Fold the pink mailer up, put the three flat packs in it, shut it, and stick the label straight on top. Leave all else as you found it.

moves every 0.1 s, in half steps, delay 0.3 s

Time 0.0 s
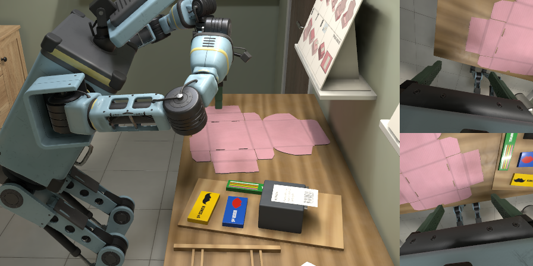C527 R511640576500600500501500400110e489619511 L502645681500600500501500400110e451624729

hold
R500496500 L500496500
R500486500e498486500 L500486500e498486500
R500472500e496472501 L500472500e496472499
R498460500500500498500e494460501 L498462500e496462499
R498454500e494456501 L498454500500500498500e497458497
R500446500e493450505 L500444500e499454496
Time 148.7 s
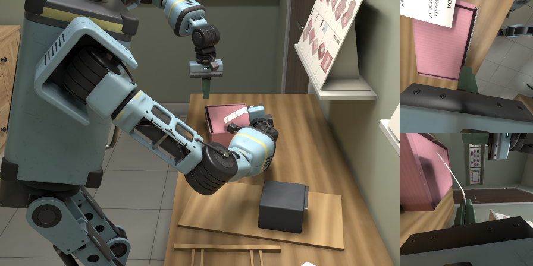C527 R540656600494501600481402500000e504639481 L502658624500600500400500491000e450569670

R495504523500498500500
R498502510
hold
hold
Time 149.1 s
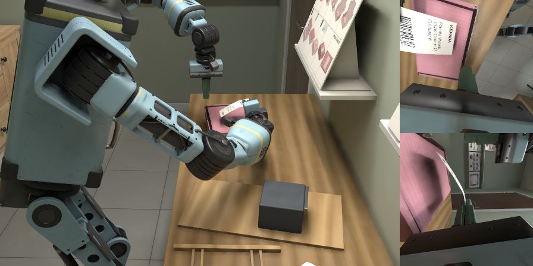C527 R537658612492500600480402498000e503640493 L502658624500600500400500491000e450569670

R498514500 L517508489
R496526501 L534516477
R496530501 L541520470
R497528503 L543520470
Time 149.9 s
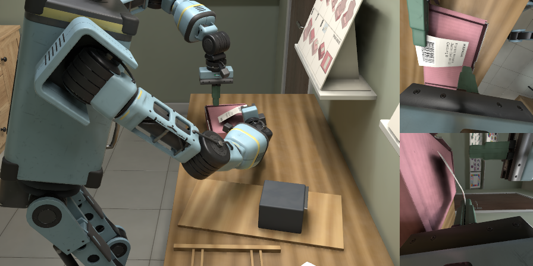C527 R536665613491500600480402498000e500642497 L513664617500600500400500491000e461574662

R498514502 L500534498
L498526500
L500520502
L500518500
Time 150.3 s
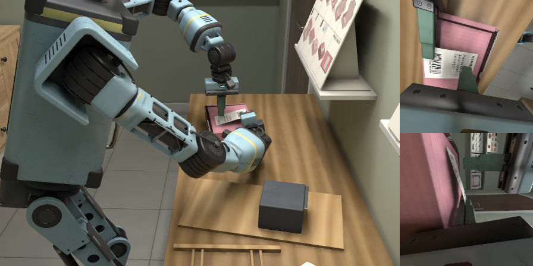C527 R535670613491500600480402498000e498643499 L515673615500600500400500492000e465579659

L500512500
L500508502
hold
hold
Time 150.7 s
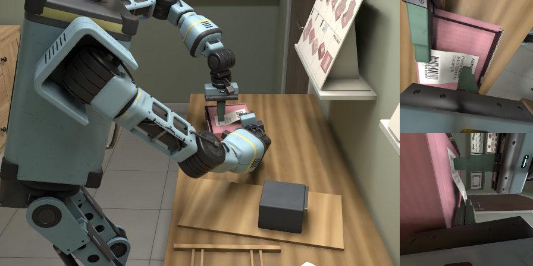C527 R535670613491500600480402498000e498643499 L515676615500600500400500492000e465581658

hold
hold
R502500500500498498500
hold
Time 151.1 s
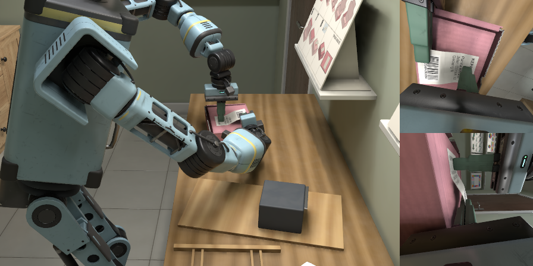C527 R535670613491500600480402498000e498643499 L515676615500600500400500492000e465581659

R502500500
hold
hold
R502496500500500502509
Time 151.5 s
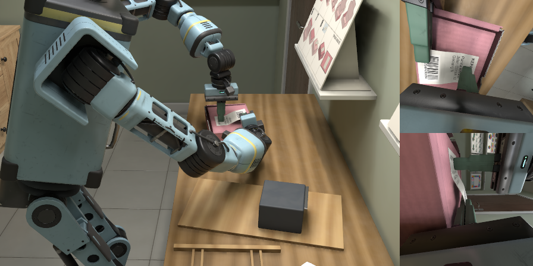C527 R535670613490500600479402498000e498643500 L515676615500600500400500492000e465581659

R502492500
R500494498
R502498492
R503500484
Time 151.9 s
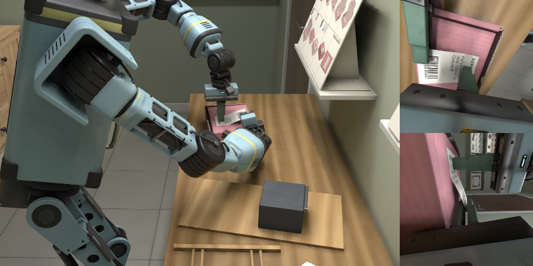C527 R535669613491500600480402498009e499643499 L515676615500600500400500492000e465581659

R501498476
R502494462
R505488446500500500512
R507470438
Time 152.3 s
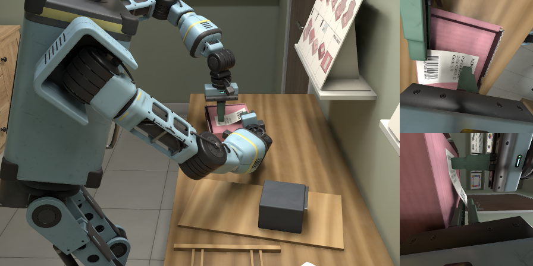C527 R536669610491500600480402498008e499644496 L515676615500600500400500492000e465581659

R507450438500500500525 L500502502500500500509
R506438442 L504488501
R504434444500498500511 L510472502500500500511
R503436447 L526468502
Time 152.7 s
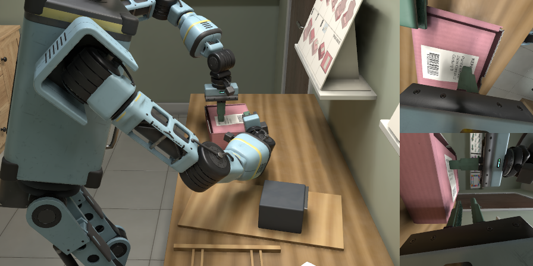C527 R537662597491501600479402499033e502642480 L515676615500600500400500492006e465581659

R504442454502500500506 L542478503500500500510
R504456464 L550490505e522502474
R503470474 L551500503
R503484486 L538516502
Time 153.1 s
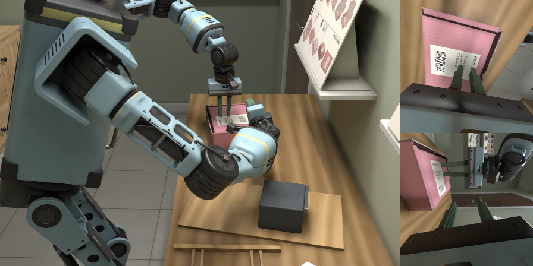C527 R538648585491500600480402499050e505636465 L521671616500600500400500492027e466580657

R501494496 L522530503
L510530502
L504522501
L500514500
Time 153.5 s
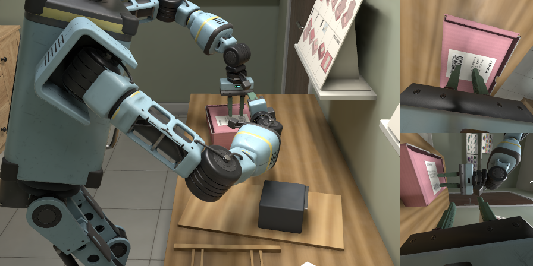C527 R538644582491500600480402498050e505633461 L529674616500600500400500492027e470583652

L498514500
hold
hold
L498494500
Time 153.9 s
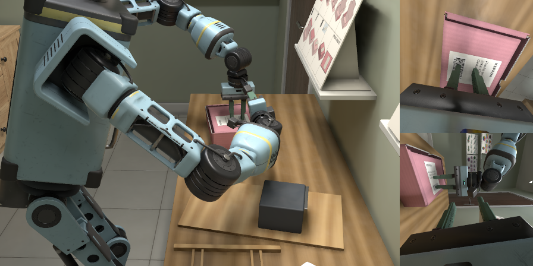C527 R538644582491500600480402498050e505633461 L529676616501600500400501492027e471585652

L498470502500500502504
L494440511e486458516
L481426522500500500510e476448526
L471432541e463456539
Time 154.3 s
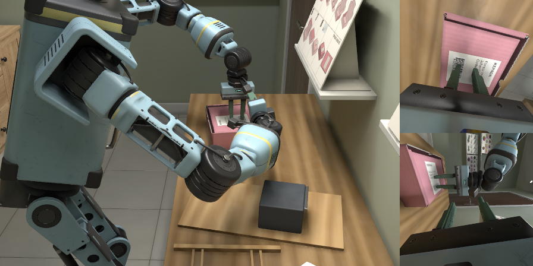C527 R538644582491500600480402498050e505633461 L529673616500600500400500492031e470584653

L463444558500500502508e451464549
L460450563e444470551
L460450563500500500508e443472547
L460454561e444474541
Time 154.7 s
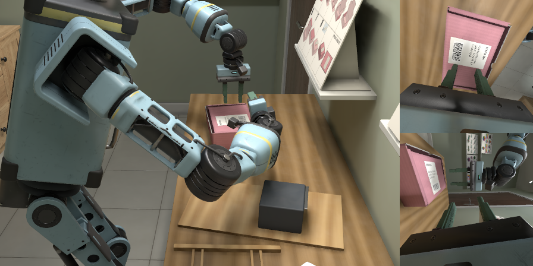C527 R538644582491500600480402498050e505633461 L523658625500600500400500492049e462573661

L464460556500500502503e447482536
L473472541
L484478529
L490488516
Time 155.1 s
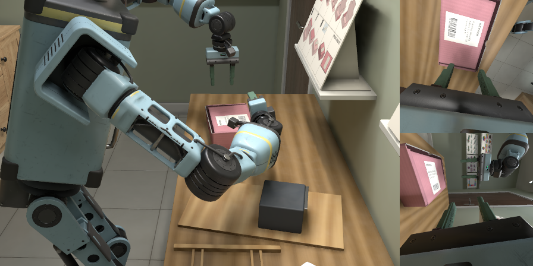C527 R538644582491500600480402498050e505633461 L515648638500600500400500492060e449568671

L495494505
L500498502
hold
hold
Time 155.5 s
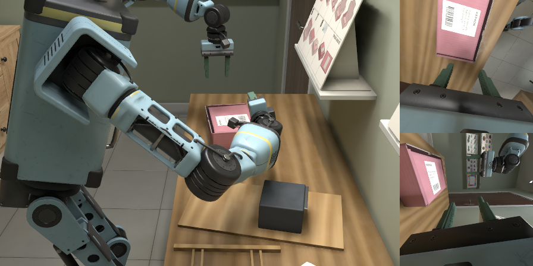C527 R538644582491500600480402498050e505633461 L512645642500600499400500492060e445567673

hold
hold
hold
hold
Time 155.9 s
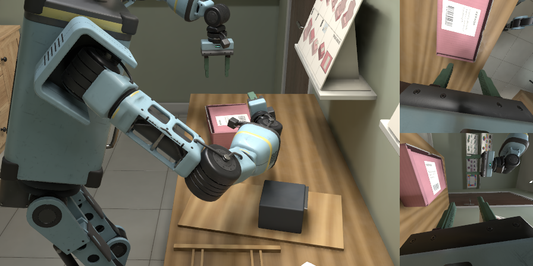C527 R538644582491500600480402498050e505633461 L512645642500600500400500492060e445567673

hold
hold
hold
hold
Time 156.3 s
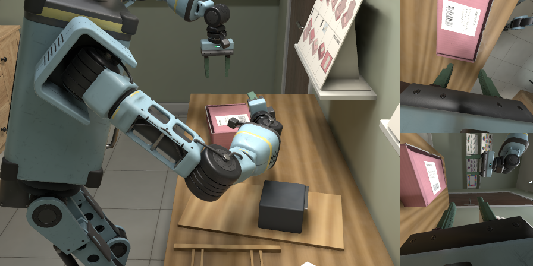C527 R538644582491500600480402498050e505633461 L512645642500600500400500492060e445567673

hold
hold
hold
hold
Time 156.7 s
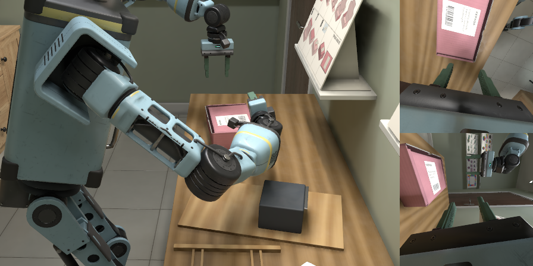C527 R538644582491500600480402498050e505633461 L512645642500600500400500492060e445567673

done
